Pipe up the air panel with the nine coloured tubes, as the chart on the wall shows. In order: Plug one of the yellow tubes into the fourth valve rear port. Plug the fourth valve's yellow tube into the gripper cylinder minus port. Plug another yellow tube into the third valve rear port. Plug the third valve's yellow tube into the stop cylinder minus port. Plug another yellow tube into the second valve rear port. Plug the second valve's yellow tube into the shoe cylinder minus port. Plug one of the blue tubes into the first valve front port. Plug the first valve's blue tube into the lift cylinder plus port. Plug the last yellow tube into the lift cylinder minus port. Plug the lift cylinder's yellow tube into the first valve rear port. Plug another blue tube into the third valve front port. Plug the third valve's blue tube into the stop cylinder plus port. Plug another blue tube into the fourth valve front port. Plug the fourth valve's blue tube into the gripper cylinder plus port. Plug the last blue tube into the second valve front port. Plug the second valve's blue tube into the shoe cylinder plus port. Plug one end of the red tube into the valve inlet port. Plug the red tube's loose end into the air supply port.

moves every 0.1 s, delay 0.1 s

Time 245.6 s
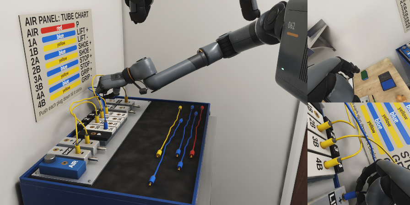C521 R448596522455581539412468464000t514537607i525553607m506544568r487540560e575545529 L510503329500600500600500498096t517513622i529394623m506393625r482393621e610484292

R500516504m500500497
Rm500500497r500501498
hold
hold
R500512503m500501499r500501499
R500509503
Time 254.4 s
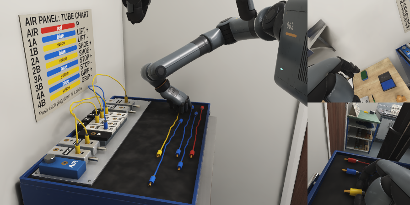C521 R528613529512591541587510452002t518533607i525557608m506544571r487541563e576532534 L510503329500600500600500498096t517513622i529394623m506393625r482393621e610484292

Rt500501500i500498500m500500497
R500498500m500500499r500501499
R500495500
R500492501t500502500
R500491501
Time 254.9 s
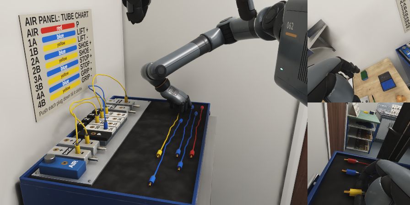C521 R528612529512591540587510452002t517532607i525557609m506544568r487541560e576531534 L510503329500600500600500498096t517513622i529394623m506393625r482393621e610484292

R500487500
R500484500
R500485500
R500488500
R500493500
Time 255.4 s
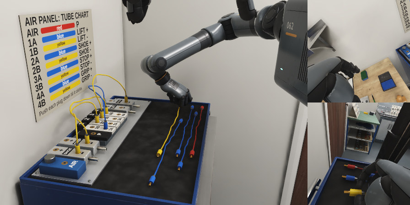C521 R528605529512591540587510452002t517533608i525557609m506544568r487542560e577527535 L510503329500600500600500498096t517513622i529394623m506393625r482393621e610484292

Rt501503499i500497499m500500501r500499501
hold
R500500501
R499498500500501500500
R496491499499505500500t501504499i500496498m500500499r500501499
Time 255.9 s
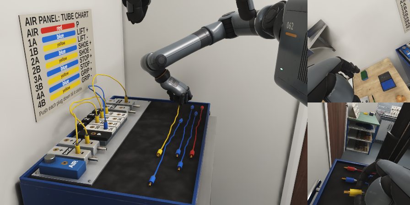C521 R528603529512591540587510452001t517533608i525556609m506544569r487541561e578526535 L510503329500600500600500498096t517513622i529394623m506393625r482393621e610484292

R491483498499510500500
R485473497498515500500m500500498r500501498
R479467496497519501500t501504498
R476470495496523502500
R474476495496525503500m500500499r500500499
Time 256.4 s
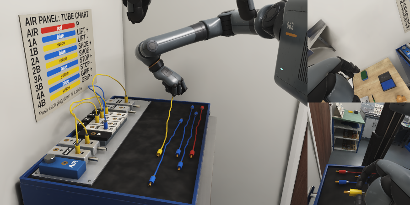C521 R522591528519592534574509433001t517533608i525556609m506544567r487542559e575524535 L510503329500600500600500498096t517513622i529394623m506393625r482393621e610484292

R473484495495526505500t501505498i499495497m500500499
R473491494495527506500t501506498m500500498r500501498
R475494494495527506500i500494497m500501498e497498499
R475493494495527507500t502507497e501495501
R474493494495526508500t502508497i499493496r500500499e504495502
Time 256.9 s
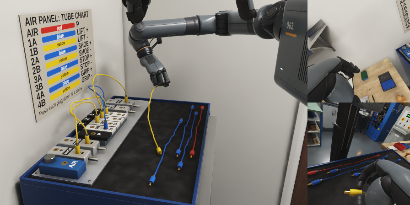C521 R507583524522596514532506405000t517534608i525556609m506544565r486543558e571524533 L509503329500600500600500498096t517513622i529394623m506393625r482393621e610483292

R475494494496526508500m500500499
R475494493497526509500t502509496i499492496
R476495493498525511500
R478494493499524514500
R480494493501523516500
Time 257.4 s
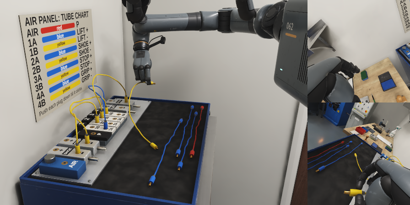C521 R492580520509600499482501402000t516534608i525556609m506545564r486543557e575521535 L509503329500600500600500498096t517513622i529394623m506393625r482393621e610484292

R480495492503523517500
R480496491504523517500
R480496491504523517500
R480497492504521517500
R484498493503516514500
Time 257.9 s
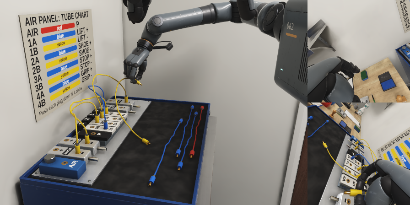C521 R479577516480598508442494419000t516534608i525556609m506545564r486543557e586511537 L510503329500600500600500498096t517513622i529394623m506393625r482393621e609484292

R489498493502511511500
R491498494502510509500e502492499
R491498495502510508500e502497500
R492500496502509508500e503511502
R495506496502508508500
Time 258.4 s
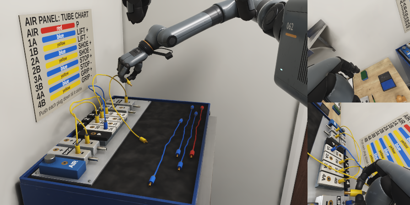C521 R471575514464591520426485435000t516534608i525556609m506545564r486543557e588507537 L510503329500600500600500498096t517513622i529394623m506393625r482393621e609484292

R496508498503508508500
R495508499504508508500
R494511502506509509500t504508496
R494520505509512512500
R495528506512513514500e514590478
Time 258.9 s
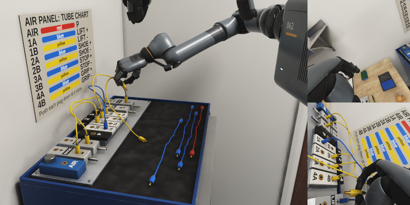C521 R468579513455583532420478445000t516534608i525556609m506545564r486543557e592525538 L510503329500600500600500498096t517513622i529394623m506393625r482393621e610484292

R497529506512513513500e513586467
R497526505511512511500e509569464
R498520503509509509500e506548469
R498513501506505506500e504530477
R499506500503502503500t502508497i499493496e502514488
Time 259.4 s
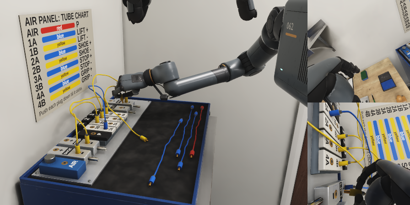C521 R466593516449565557415470458000t517534608i525556609m506545564r486543557e597564523 L510503329500600500600500498096t517513622i529394623m506393625r482393621e610484292

Rt502506497i499495497e500504496
Rt502504498i500496498
Rm500500501r500500501
hold
Rm500500502
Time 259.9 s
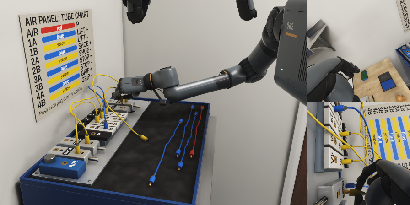C521 R466594517448562559415469458001t518533608i525556609m506545564r486543557e597567520 L510503329500600500600500498096t517513622i529394623m506393625r482393621e610484292

hold
R500500500
hold
R500501500t502506498r500499501
R500504501501500501500m500500499
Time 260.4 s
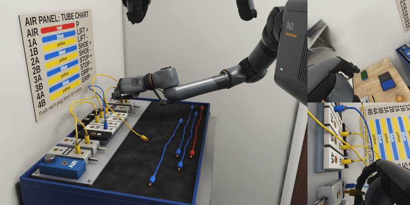C521 R466595516448562559415469458001t518533608i525556609m506545566r486543558e597567520 L510503329500600500600500498096t517513622i529394623m506393625r482393621e610484292

R499506501502501501500r500500499
R499505501
R498503501m500500499
R498502502
R499502502
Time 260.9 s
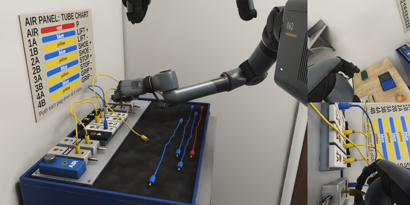C521 R465597517448560561415469458001t518533608i525556609m506545565r486542557e597570518 L510503329500600500600500498096t517513622i529394623m506393625r482393621e610484292

R499501502
R499501501
R498502501
hold
R500502498
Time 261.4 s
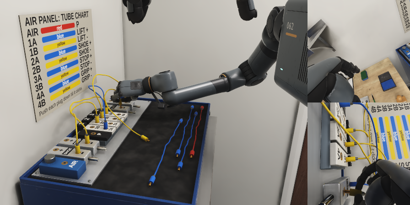C521 R464598518448560561415469458001t518533608i525556609m506545564r486542557e597570517 L510503329500600500600500498096t517513622i529394623m506393625r482393621e610484292

R502502496t502506497i500495497
R503501495t502507497i500494497
R503502495t502508496i499493496
R503503495t503509496i500492496
R503504495t502510496i499491495m500500499
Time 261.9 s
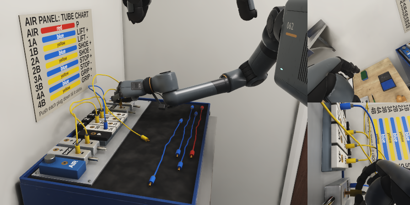C521 R465598517448560561415469458000t517533608i525556609m506545564r486542557e597571517 L510503329500600500600500498096t517513622i529394623m506393625r482393621e610484292

R502506497t502511495i499490494
R500507499
Ri499489494
hold
hold
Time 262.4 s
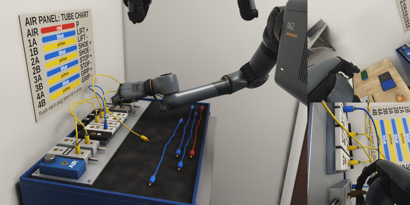C521 R466599515448560561415468458000t514534608i525556609m506545563r486542557e598572516 L510503329500600500600500498096t517513622i529394623m506393625r482393621e610484292

hold
R501502500i499490494
R500501500t504507497i500494496m500499503r500499502
R500500500t503501499i500501498m500500506r500499505
Rt503497500i501506500m500498509r500497507
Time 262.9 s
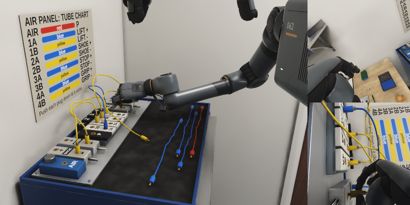C521 R466599515448560560415468458000t514534608i525556609m506545564r487542557e598572516 L510503329500600500600500498096t517513622i529394623m506393625r482393621e610484292

R500498500497499499500i501506500m500499508r500498508
R499496501494499497500t502497500i500506500m500500506r500499507
R499494501491499495500i500502500
R499492501488498494500r500501502
R499492502488498494500i500499500m500500501r500501500
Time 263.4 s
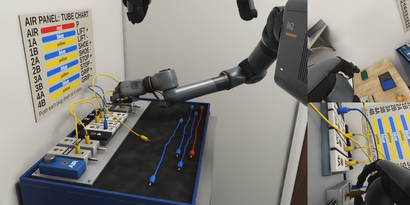C521 R465598515450567555414469460006t518531608i525563609m506544574r487540567e597567520 L510503329500600500600500498096t517513622i529394623m506393625r482393621e610484292

R499493502489498494500r500500499
R499494501491499495500r500500499
R499495501493500497500
hold
R500499500499499499500
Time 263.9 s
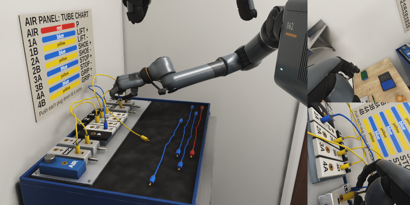C521 R465595516456581539412469464006t518530608i525562609m506544575r487540567e594557528 L510503329500600500600500498096t517513622i529394623m506393625r482393621e610484292

hold
R500500500500500500500
hold
hold
hold
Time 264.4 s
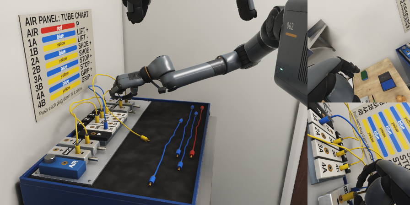C521 R465595516456581539412470464006t518530608i525562609m506544575r487540567e594556528 L510503329500600500600500498096t517513622i529394623m506393625r482393621e610484292

hold
R500501502t500504500i500496500
R500501503t500505500i500495500
R500501502
R500502501t499503500i499495500
Rt499502500i499495500
Rt500503500i500495500
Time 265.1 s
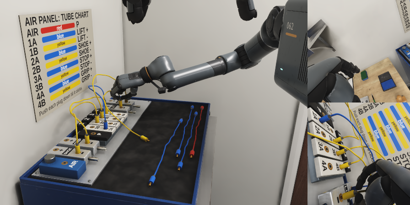C521 R465595517456581539412470464000t518535608i525557609m506544575r487540567e594556528 L510503329500600500600500498096t517513622i529394623m506393625r482393621e610484292

R500501500t500499500i500497500
R500502500t501504498i500496498m500500499r500500499
Rt502508496i500492495m500500497r500500497
Rt502513493i499488492
R500505500m500500497r500500497
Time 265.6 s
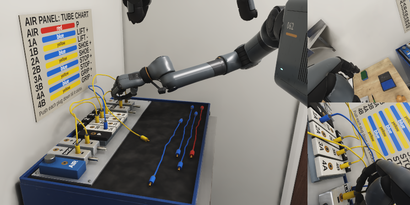C521 R465595517456581539412469464000t516535608i524553609m506544574r487540566e594556528 L510503329500600500600500498096t517513622i529394623m506393625r482393621e610484292

R500508501t503512494m500500497r500500497
R500511502m500500497r500500497
R500514502m500500497r500500497
R500516502m500500497r500500497
R500518503
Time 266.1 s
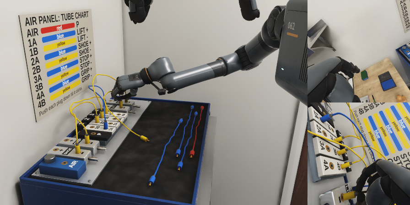C521 R465596516455581539412469464000t514538606i524552608m506544569r487540561e594557527 L510503329500600500600500498096t517513622i529394623m506393625r482393621e610484292

R500516503500501499500m500500497r500501497
R501518504
hold
Rm500500497r500501499
hold
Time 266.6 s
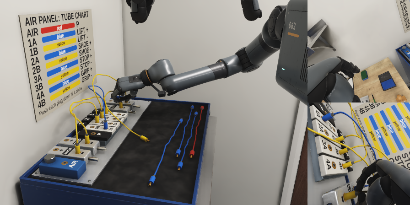C521 R465597516455580539412468464000t514539605i524552607m506544566r487541557e594559526 L511503328499600500600501498096t517513622i529394623m506393625r482393621e610484292

hold
hold
hold
R500514503
R500510503
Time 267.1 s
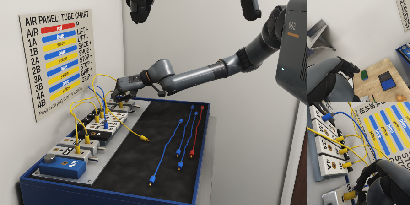C521 R465597516455581538412468464000t514539605i524552607m506544563r487542557e594559526 L511503328499600500600501498096t517513622i529394623m506393625r482393621e610484292

R500506502
R500502502
R500499502
R500498502
R500498502m500501500r500501499
